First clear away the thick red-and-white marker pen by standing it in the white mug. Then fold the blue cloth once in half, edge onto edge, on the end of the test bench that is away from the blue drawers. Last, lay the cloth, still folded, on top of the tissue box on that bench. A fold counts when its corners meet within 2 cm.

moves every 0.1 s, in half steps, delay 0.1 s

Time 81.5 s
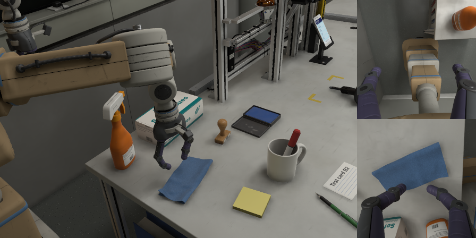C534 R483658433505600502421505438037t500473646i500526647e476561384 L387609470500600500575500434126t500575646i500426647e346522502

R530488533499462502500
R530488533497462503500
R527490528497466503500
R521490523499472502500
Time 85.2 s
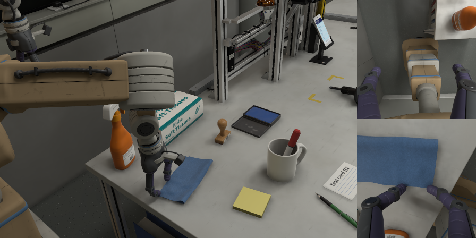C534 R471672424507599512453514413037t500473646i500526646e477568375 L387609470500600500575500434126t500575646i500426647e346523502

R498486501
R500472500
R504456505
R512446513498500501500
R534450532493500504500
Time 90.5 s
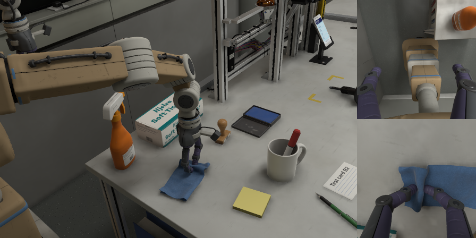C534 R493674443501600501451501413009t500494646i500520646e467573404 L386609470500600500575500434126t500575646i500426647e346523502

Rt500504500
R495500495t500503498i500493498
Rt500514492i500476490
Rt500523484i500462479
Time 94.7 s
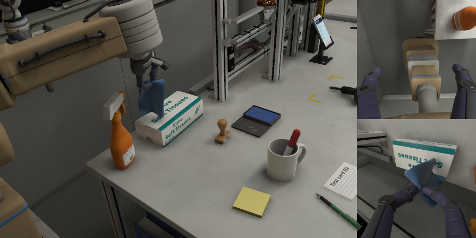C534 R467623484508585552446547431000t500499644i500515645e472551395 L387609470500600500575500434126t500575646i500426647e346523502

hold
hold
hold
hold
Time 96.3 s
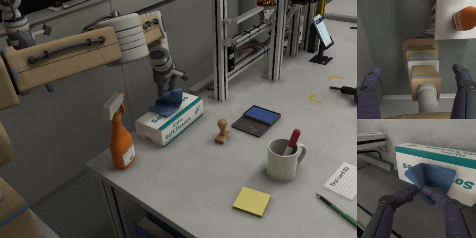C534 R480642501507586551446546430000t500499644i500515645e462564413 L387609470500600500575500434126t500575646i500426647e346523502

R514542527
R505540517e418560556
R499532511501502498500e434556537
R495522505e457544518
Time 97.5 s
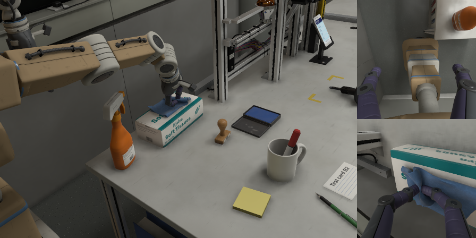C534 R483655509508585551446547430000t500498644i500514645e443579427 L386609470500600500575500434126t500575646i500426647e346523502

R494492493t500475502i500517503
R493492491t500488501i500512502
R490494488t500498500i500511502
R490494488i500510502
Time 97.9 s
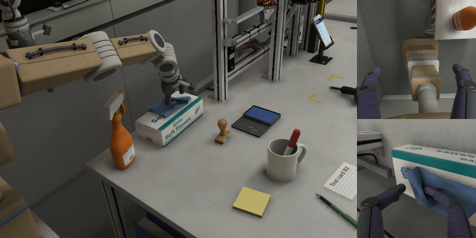C534 R483654509508585552446547431033t500471646i500521645e445577427 L386609470500600500575500434126t500575646i500426647e346523502

R493494490i500510502
R493494490i500509502
R491496490i500508502
R491494490
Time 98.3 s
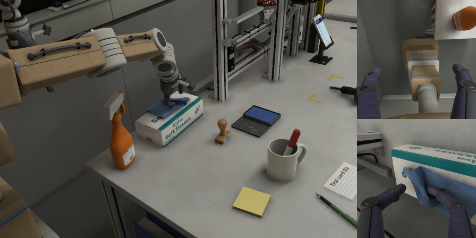C534 R483653508508585552445547431037t500473646i500526646e448575425 L386609470500600500575500434126t500575646i500426647e346523502

R493484491
R493470491
R495448491i500502500
R494432487500498500500i500496499
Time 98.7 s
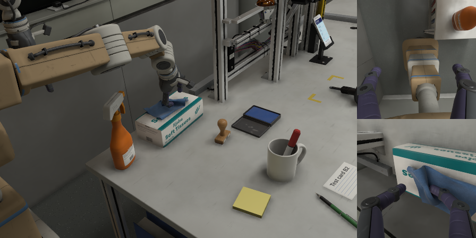C534 R482650507508585551446547431042t500473646i500532648e452571423 L386609470500600500575500434126t500575646i500426647e346523502

R493418477i500495499
R493412469
R495416466
R494428471
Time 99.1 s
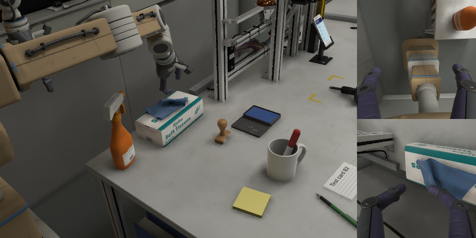C534 R482635503508585552446548430039t500473646i500528647e460559415 L386609470500600500575500434126t500575646i500426647e346522502

R494450479i500499500
R496464487
R496480493
hold
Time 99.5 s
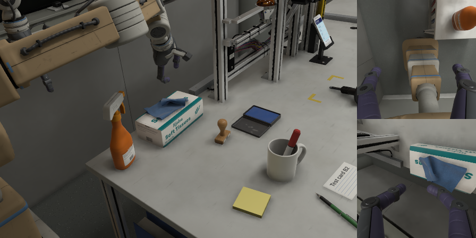C534 R481624499508585552446547430038t500473646i500527647e464552409 L386609470500600500575500434126t500575646i500426647e346523502

hold
hold
R495502497499504502500
R491508496497508505500
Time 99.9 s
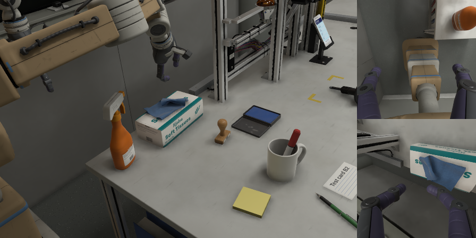C534 R481623499508585552446547430037t500473646i500527647e464551409 L387609470500600500575500434126t500575646i500426647e346523502

R487514497496514509500
R485518498497520511500
R484524496496524514500
R482528495492528517500
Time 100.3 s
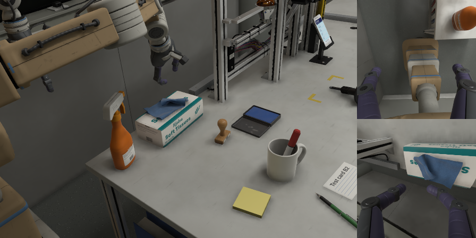C534 R479627498507587548435541436037t500473646i500527647e463553411 L386609470500600500575500434126t500575646i500426647e346522502

R479528493493530519500
R477530494493532519500
R480532495492532517500
R478530496492530517500
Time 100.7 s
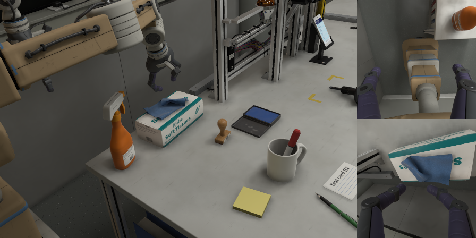C534 R476634497505590542418528450037t500473646i500527647e461557415 L387609470500600500575500434126t500575646i500426647e346522502

R478530496493532519500
R479532493491532519500
R479532493493530519500
R479530493493530519500
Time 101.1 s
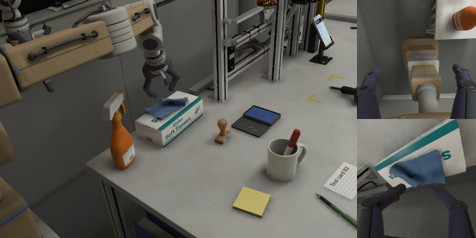C534 R472641497502593536406514469037t500473646i500527647e456562419 L386609470500600500575500434126t500575646i500426647e346522502

R482530495494528516500
R482532495494526514500
R488536493494518510500
R490536494497510505500
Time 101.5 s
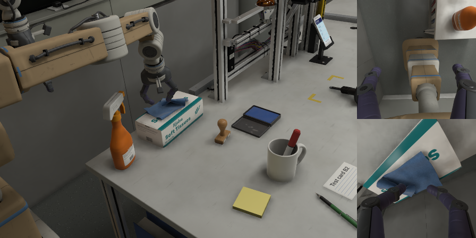C534 R469649496497595531401501487037t500473646i500527647e451567424 L386609470500600500575500434126t500575646i500426647e346522502

R493530496
R495522495500502500500
hold
R495500495
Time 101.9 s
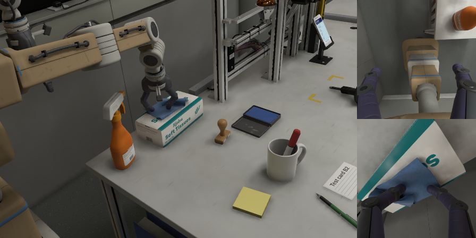C534 R469655496497595531400500490037t500473646i500527647e445572428 L386609470500600500575500434126t500575646i500426647e346522502

R496496495
hold
hold
R492500486500498500500
R490500478500496500500
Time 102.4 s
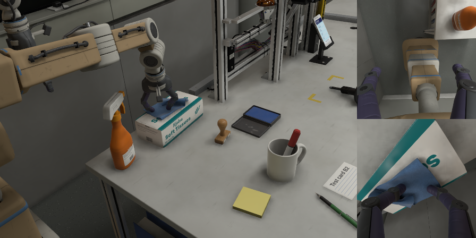C534 R469655496497595531400500490037t500473646i500527647e444572428 L386609470500600500575500434126t500575646i500426647e346522502

R489498474500494500500
R488498472500492500500
R488498472500492500500
R489496474500492500500
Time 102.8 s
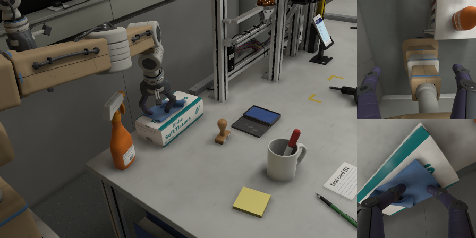C534 R467656492496595531401500486037t500473646i500526646e453572422 L386609470500600500575500434126t500575646i500426647e346523502

R489496476500492500500
R490492478500494500500
R494478485
R498460494
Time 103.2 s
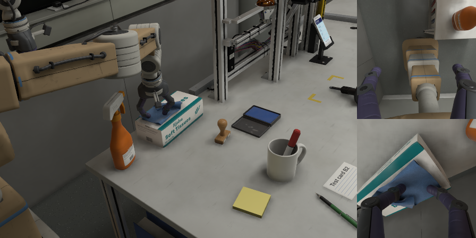C534 R466655487495595530402501481037t500473646i500526647e459572416 L386609470500600500575500434126t500575646i500426647e346523502

R505454509502504501500
R514458521507512502500
R525474537513520501500
R531486545516526499500
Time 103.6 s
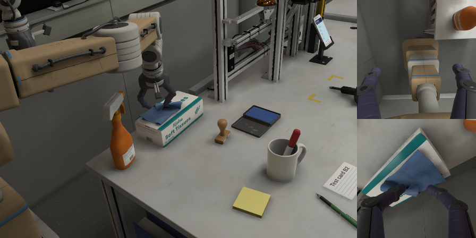C534 R468647490496594534401500487037t500473646i500526647e460568415 L386609470500600500575500434126t500575646i500426647e346523502

R531496543516526499500
R527496536515524500500
R518498526510518499500
R511496518506512498500
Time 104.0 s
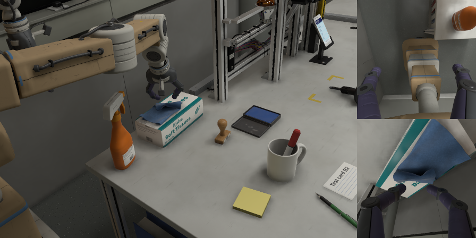C534 R475646500502590543400500504037t500473646i500526647e457570418 L387609470500600500575500434126t500575646i500426647e346523502

R505496509504506499500
hold
hold
hold
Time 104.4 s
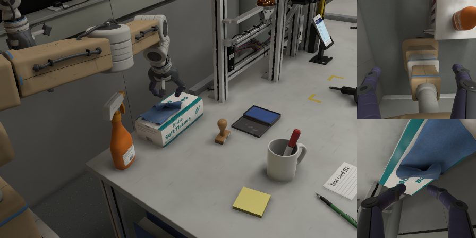C534 R477646502504589545400500508037t500473646i500526647e455570420 L386609470500600500575500434126t500575646i500426647e346522502

hold
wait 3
R498506499t500503500i500495499
R499514504t500513496i500481494
R498522507t500504499i500493498
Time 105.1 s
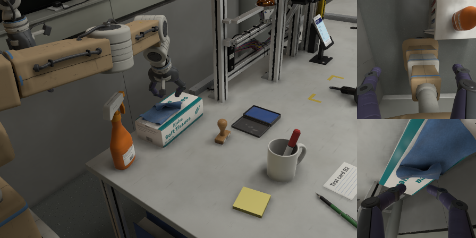C534 R477647502504589545400500508036t500473646i500526646e454571421 L386609470500600500575500434126t500575646i500426647e346522502

R500524506t500513496i500481494
R498520501t500495502i500508503
R495514497
R495514491
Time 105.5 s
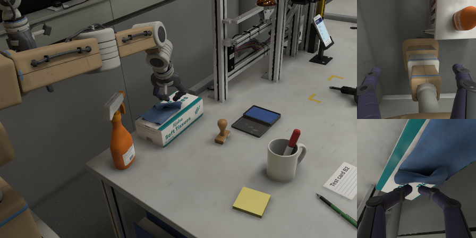C534 R478652504503589545400500508010t500484643i500510643e445574428 L386609470500600500575500434126t500575646i500426647e346522502

R497512488
R495506491
hold
hold
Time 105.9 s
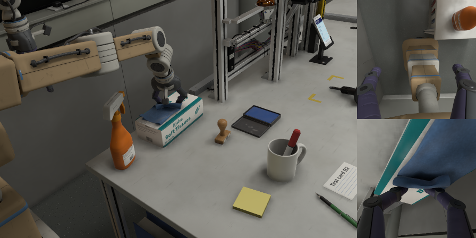C534 R478655504504589545400500508029t500477646i500522646e444576428 L386609470500600500575500434126t500575646i500426647e346522502

hold
Ri500502501
hold
R497496497502502501500
R500498500507506504500
R504498505511514501500
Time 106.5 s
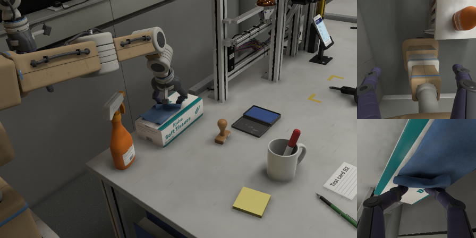C534 R478655504503589546400499509030t500477646i500523647e444576428 L386609470500600500575500434126t500575646i500426647e346523502

R508500508512520499500t500500501e505512495
R507502510512524497500i500501500e515524481
R509500510512526497500e528534467
R515498508512526497500e524536466
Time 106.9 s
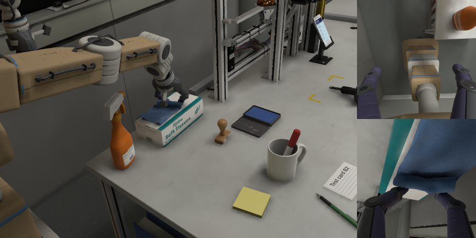C534 R480656507511585552403498523029t500478646i500523647e446579425 L386609470500600500575500434126t500575646i500426647e346523502

R515498510513526496500t500498501
R514498513513526494500t500498501i500499500
R512498513513526494500
R510498514513526494500t500497500
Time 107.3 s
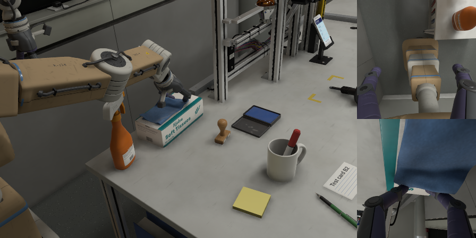C534 R484656510523580556409499540029t500477647i500523647e450585420 L387609470500600500575500434126t500575646i500426647e346523502

R510498512513524494500
R507498510511520495500
R504498507507514496500
hold
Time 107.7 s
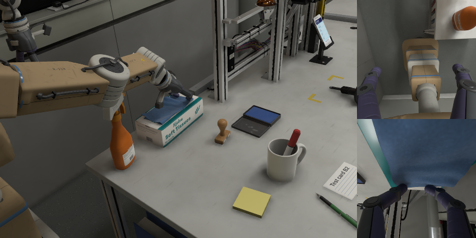C534 R487656513534574557416498554031t500475646i500523647e448589420 L386609470500600500575500434126t500575646i500426647e346523502

hold
Rt500501500
hold
R496494495t500494500i500507500
R496482495t500480500i500518500
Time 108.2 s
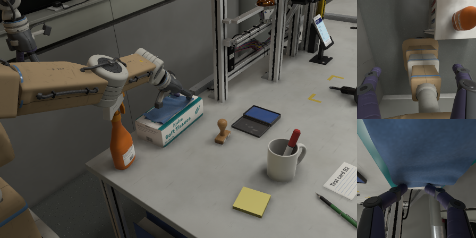C534 R487656514536574557417498555031t500475646i500523647e447589421 L386609470500600500575500434126t500575646i500426647e346523502

R496466493t500478499
R495448489t500488499
R495436483t500499500
R498424469496498501500t500504501
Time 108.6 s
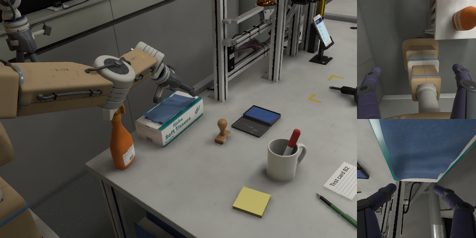C534 R487649512536574557417498555068t500455646i500539647e451588417 L386609470500600500575500434126t500575646i500426647e346523502

R502420456494496502500
R505418445492494502500
R508422440492494502500
R507428444493496504500
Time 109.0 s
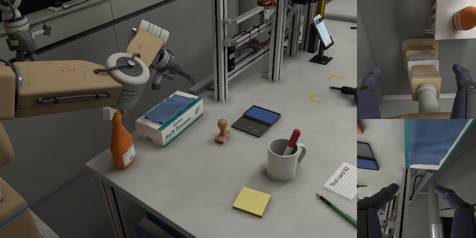C534 R488633503534576556415499553065t500459647i500540647e460584409 L386609470500600500575500434126t500575646i500426647e346523502

R505436451493496504500
R502452464
R501466475496498501500
R499482488
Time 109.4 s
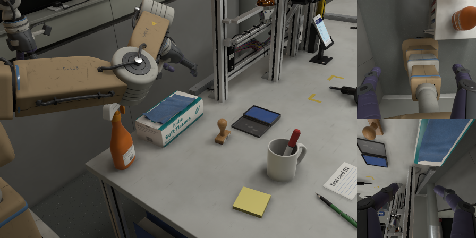C534 R490622494532578554414500551065t500459647i500540647e466579404 L387609470500600500575500434126t500575646i500426647e346523502

R496490495
hold
hold
hold
hold
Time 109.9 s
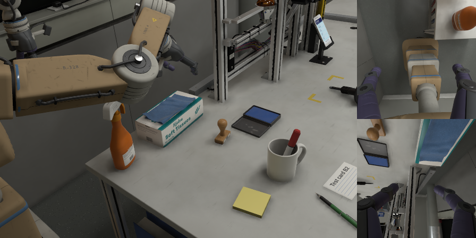C534 R490621493532578553414500551065t500459647i500540647e466578404 L387609470500600500575500434126t500575646i500426647e346523502

R496496501
hold
R496496501
hold
hold
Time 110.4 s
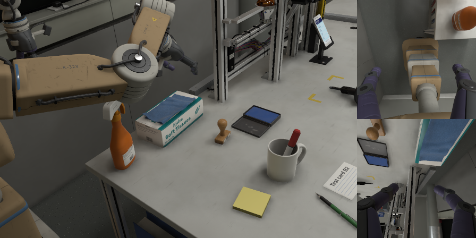C534 R490621494532578553414500551065t500459647i500540647e466578404 L387609470500600500575500434126t500575646i500426647e346523502

hold
hold
hold
hold
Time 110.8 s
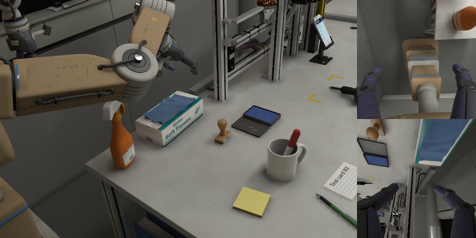C534 R490621494532578553414500551065t500459647i500540647e466578404 L387609470500600500575500434126t500575646i500426647e346523502

hold
hold
hold
hold
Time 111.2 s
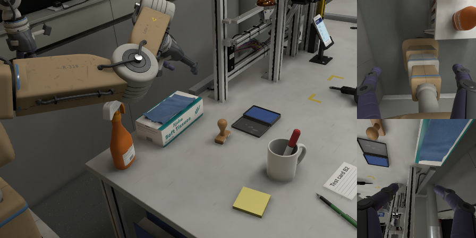C534 R490621494532578553414500551065t500459647i500540647e466578404 L387609470500600500575500434126t500575646i500426647e346523502

done
